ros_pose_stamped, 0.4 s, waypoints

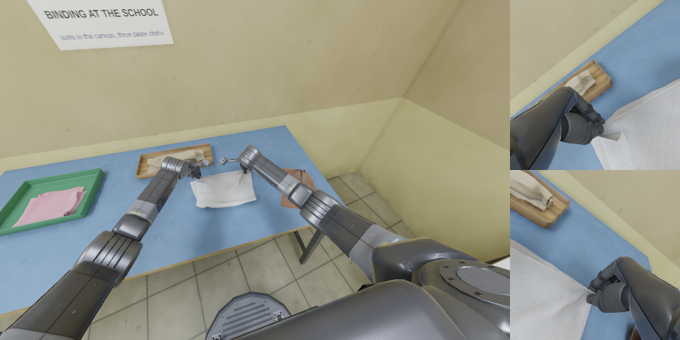R 646 -136 56, 6 -1 -100, 99 -14 6, 0, tips 15 39 125, 21 53 126, 4 52 127, -12 47 121, -27 49 110. L 671 85 58, 8 -11 -99, -99 7 -9, 0, tips 15 -39 125, 23 -48 125, 4 -49 126, -12 -47 121, -27 -49 109. Base. Camera 72 -22 673, 66 -19 -73, -27 -96 0
right_pose: {position: {x: 0.6457, y: -0.1356, z: 0.0559}, orientation: {x: 0.755, y: 0.656, z: 0.019, w: 0.021}}
right_gripper: {position: 0.0000}
right_thumb: {thumb_x: 0.0145, thumb_y: 0.0392, thumb_z: 0.1255}
right_index: {index_x: 0.0212, index_y: 0.0528, index_z: 0.1258}
right_middle: {middle_x: 0.0040, middle_y: 0.0521, middle_z: 0.1272}
right_ring: {ring_x: -0.0123, ring_y: 0.0468, ring_z: 0.1212}
right_little: {little_x: -0.0271, little_y: 0.0489, little_z: 0.1096}
left_pose: {position: {x: 0.6714, y: 0.0852, z: 0.0579}, orientation: {x: 0.677, y: -0.733, z: 0.068, w: 0.006}}
left_gripper: {position: 0.0000}
left_thumb: {thumb_x: 0.0150, thumb_y: -0.0389, thumb_z: 0.1248}
left_index: {index_x: 0.0225, index_y: -0.0481, index_z: 0.1250}
left_middle: {middle_x: 0.0040, middle_y: -0.0489, middle_z: 0.1256}
left_ring: {ring_x: -0.0123, ring_y: -0.0470, ring_z: 0.1215}
left_little: {little_x: -0.0273, little_y: -0.0486, little_z: 0.1088}
base: {forward: 0.0000, left: 0.0000, turn_left: 0.000}

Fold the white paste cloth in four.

right_pose: {position: {x: 0.6487, y: -0.1369, z: 0.0479}, orientation: {x: 0.755, y: 0.656, z: 0.019, w: 0.021}}
right_thumb: {thumb_x: 0.0166, thumb_y: 0.0583, thumb_z: 0.1188}
right_index: {index_x: 0.0205, index_y: 0.0438, index_z: 0.1225}
right_middle: {middle_x: 0.0047, middle_y: 0.0437, middle_z: 0.1233}
right_ring: {ring_x: -0.0122, ring_y: 0.0475, ring_z: 0.1220}
right_little: {little_x: -0.0270, little_y: 0.0489, little_z: 0.1096}
left_pose: {position: {x: 0.6765, y: 0.0853, z: 0.0491}, orientation: {x: 0.677, y: -0.733, z: 0.068, w: 0.006}}
left_thumb: {thumb_x: 0.0166, thumb_y: -0.0564, thumb_z: 0.1185}
left_index: {index_x: 0.0203, index_y: -0.0391, index_z: 0.1213}
left_middle: {middle_x: 0.0048, middle_y: -0.0448, middle_z: 0.1230}
left_ring: {ring_x: -0.0124, ring_y: -0.0469, ring_z: 0.1215}
left_little: {little_x: -0.0271, little_y: -0.0485, little_z: 0.1087}
base: {forward: -0.0001, left: 0.0000, turn_left: 0.000}
